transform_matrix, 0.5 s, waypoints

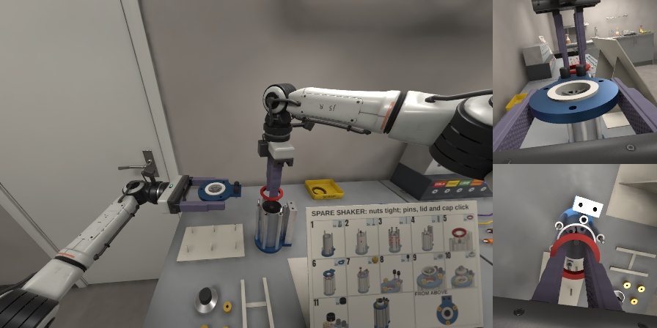R 555 -97 226, 0 0 -100, -100 -10 0, 26. L 562 51 217, -4 -100 0, -100 4 1, 100. Base. Camera 161 -4 537, 87 -4 -48, -4 -100 0
right matrix: 0.096 -0.995 0.002 0.555 -0.995 -0.096 -0.003 -0.097 0.003 -0.001 -1.000 0.226; gripper: 0.026
left matrix: 0.007 -0.999 -0.040 0.562 -0.004 0.040 -0.999 0.051 1.000 0.007 -0.004 0.217; gripper: 0.100
base: 0.000 0.000 0.000

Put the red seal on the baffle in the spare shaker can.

right matrix: 0.100 -0.995 -0.002 0.555 -0.995 -0.100 -0.002 -0.095 0.002 0.002 -1.000 0.225; gripper: 0.030
left matrix: 0.007 -0.999 -0.039 0.563 -0.003 0.039 -0.999 0.053 1.000 0.007 -0.002 0.216; gripper: 0.091
base: 0.000 0.000 -0.001
